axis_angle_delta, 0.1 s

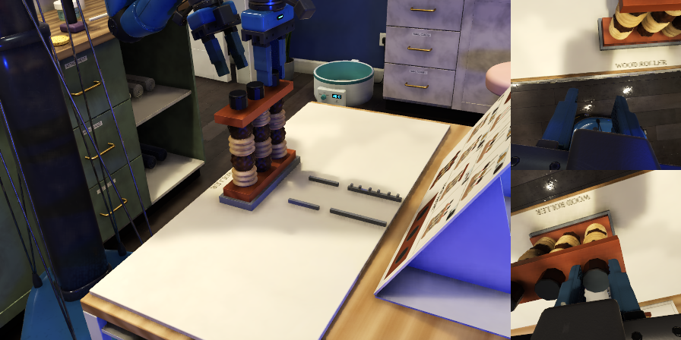R 594 183 206, 0 -1 -100, -17 99 0, 30. L 445 218 182, 42 0 -91, 0 -100 0, 41. Base. Camera 1271 -483 559, -64 58 -50, 70 71 -7

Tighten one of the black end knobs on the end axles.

right position: 0.0 -0.1 -0.1; rotation: 0.00 -0.01 -1.00 26.7; gripper: 2.6
left position: 0.0 0.0 0.0; rotation: 0.52 0.46 0.72 0.1
base: 0.0 0.0 0.0
